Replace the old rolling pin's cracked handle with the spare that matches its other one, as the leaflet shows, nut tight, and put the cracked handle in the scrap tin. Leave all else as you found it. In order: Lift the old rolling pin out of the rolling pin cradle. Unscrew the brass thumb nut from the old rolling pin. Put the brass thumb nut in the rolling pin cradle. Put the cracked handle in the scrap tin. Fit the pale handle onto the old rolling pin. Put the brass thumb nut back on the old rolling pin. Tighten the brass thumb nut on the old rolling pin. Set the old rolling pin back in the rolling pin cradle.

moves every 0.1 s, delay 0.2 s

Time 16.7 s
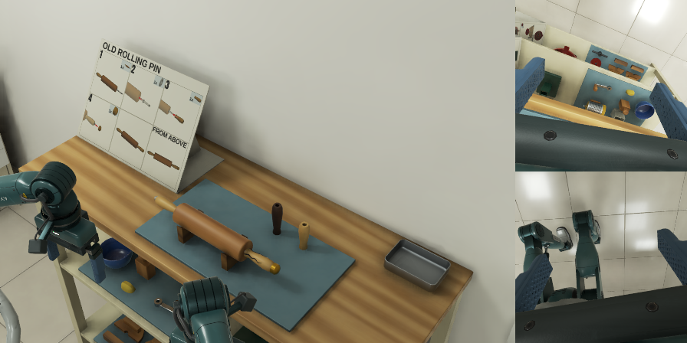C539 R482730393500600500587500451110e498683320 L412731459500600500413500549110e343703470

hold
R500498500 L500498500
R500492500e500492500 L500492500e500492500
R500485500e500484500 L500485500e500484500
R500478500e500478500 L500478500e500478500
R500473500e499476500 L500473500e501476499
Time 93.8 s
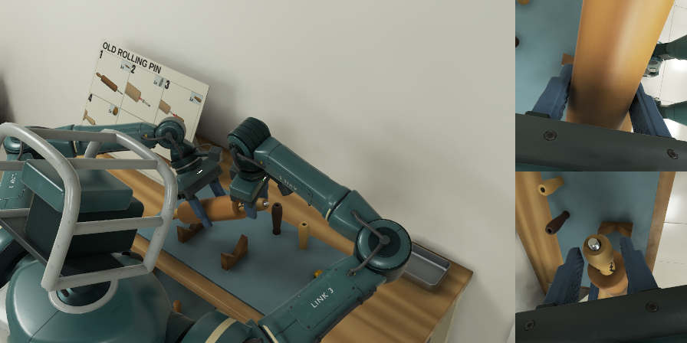C539 R501715486506596526455526415039e550680422 L480739503545582464438500422054e380698513

hold
hold
R500499500
hold
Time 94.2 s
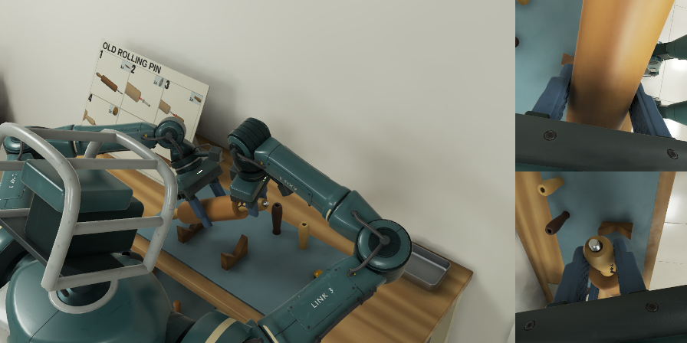C539 R501715486506596526455526415025e550680421 L479739503545582464437500422054e380698513

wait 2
R501499499
hold
R502498498
R503497498
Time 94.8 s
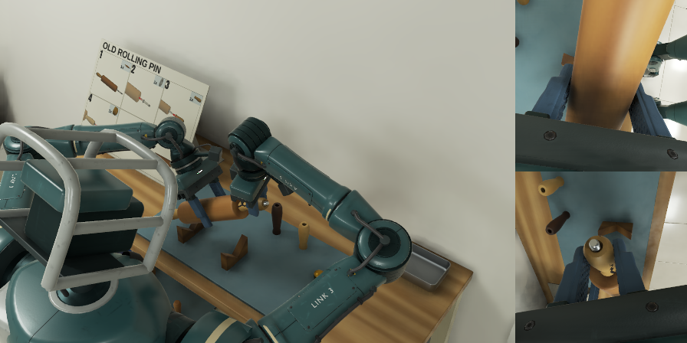C539 R501714486506596526455526415025e550680421 L480739503545582464438500422054e380698513

R503497497
R503497497
R502498498
R502498499
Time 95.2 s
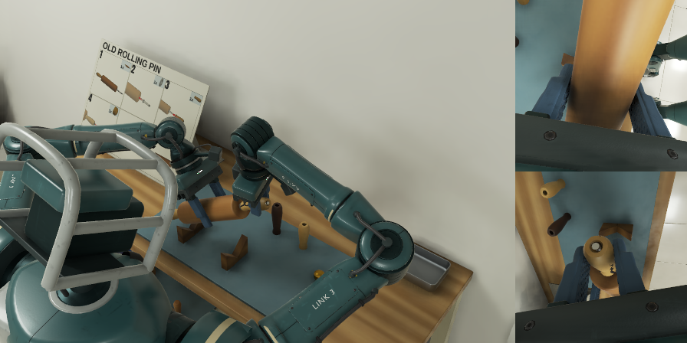C539 R503713485506596526455526415025e551680420 L479739503545582464438500422054e380698513

hold
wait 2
R501499499
R503498498
R504496496
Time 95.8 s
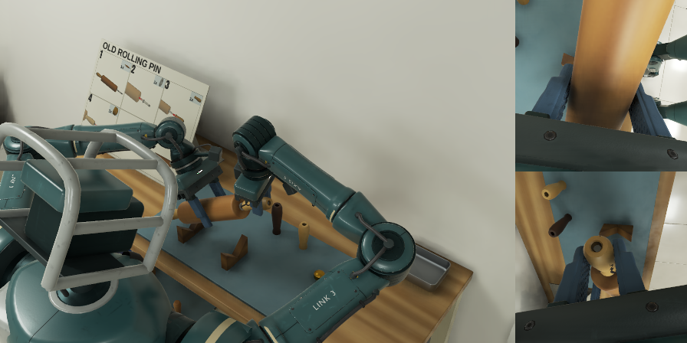C539 R503713485506596526455525415025e551679420 L479739503545582464438500422054e380698513

R505494494e503495492
R507493492
R509492491
R510491491
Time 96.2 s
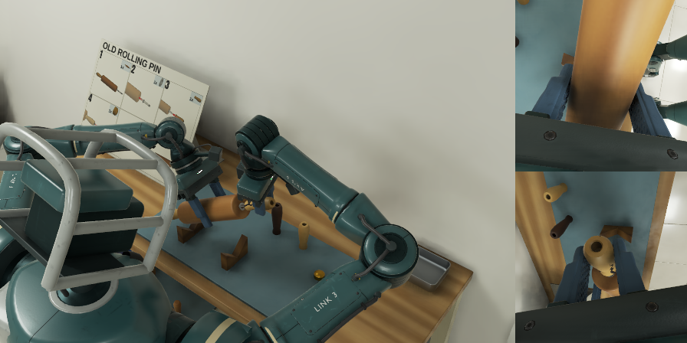C539 R505711483506596526455526415025e553678417 L480739503545582464438500422054e380698513

R510491492
R510491492
R510491491
R510490491
